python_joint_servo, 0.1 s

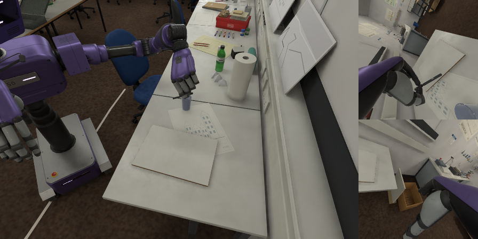R joints 116 8 -64 105 70 -116 86, 661 52 320, 0 0 -100, 100 0 0, 168, tips 26 -18 216, 37 182 218, 7 183 219, -22 184 213, -49 181 180. L joints 17 81 30 98 93 -77 -47, 707 816 228, 35 28 -90, -71 70 -6, 0, tips 29 -64 195, 31 -96 198, 12 -78 112, -17 -73 100, -38 -72 91. Torso joints 205. Camera 1433 297 977, -58 36 -73, 53 85 0
right.servo_j([2.024, 0.138, -1.112, 1.825, 1.214, -2.030, 1.502])
right.gripper.move(0.168)
right.move_thumb(0.026, -0.018, 0.216)
right.move_index(0.037, 0.182, 0.218)
right.move_middle(0.007, 0.183, 0.219)
right.move_ring(-0.022, 0.184, 0.213)
right.move_little(-0.049, 0.181, 0.180)
left.servo_j([0.290, 1.410, 0.526, 1.717, 1.626, -1.351, -0.818])
left.gripper.move(0.000)
left.move_thumb(0.029, -0.064, 0.195)
left.move_index(0.031, -0.096, 0.198)
left.move_middle(0.012, -0.078, 0.112)
left.move_ring(-0.017, -0.073, 0.100)
left.move_little(-0.038, -0.072, 0.091)
torso.move(0.205)

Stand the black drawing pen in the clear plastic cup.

right.servo_j([2.023, 0.138, -1.114, 1.827, 1.212, -2.029, 1.503])
left.servo_j([0.233, 1.369, 0.654, 1.717, 1.587, -1.473, -0.858])
left.move_thumb(0.031, -0.068, 0.194)
left.move_index(0.032, -0.092, 0.197)
left.move_ring(-0.018, -0.074, 0.100)
